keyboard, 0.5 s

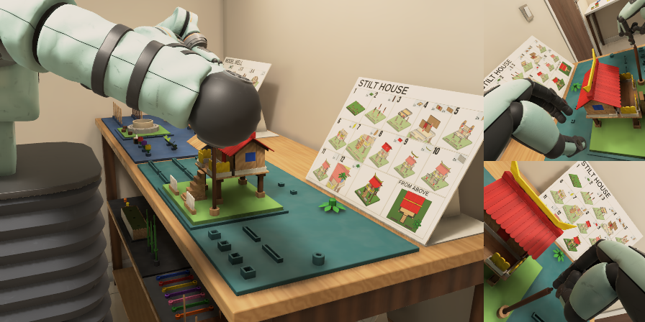R -54 204 857, 8 100 2, 91 -8 40, 0, tips 17 37 67, 14 44 106, 5 37 63. L -86 147 1144, -5 95 -31, -88 10 46, 30, tips 12 -18 105, 18 -61 105, 4 -60 106. Base. Camera 388, 0 28 96, 100 0 0

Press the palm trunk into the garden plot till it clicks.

R> a1 r6 j3 index 2 -6 -1
